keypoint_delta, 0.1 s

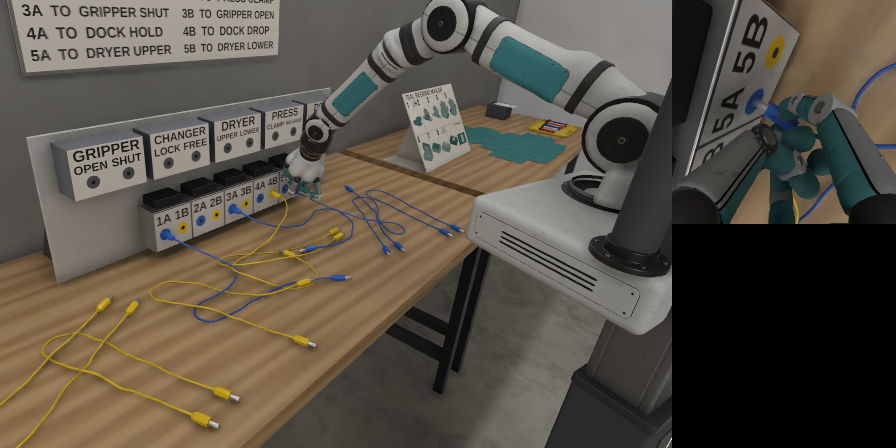R -73 524 1243, -26 87 41, 31 48 -82, 29, tips 0 28 99, 9 -7 145, 16 22 108, -10 7 146, 14 5 118. Base. Camera 593, 4 45 89, 100 -9 0

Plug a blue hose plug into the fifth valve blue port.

R497500502502502496499498503t500499501i484510488m500500500r515488488l501501498 B500500500
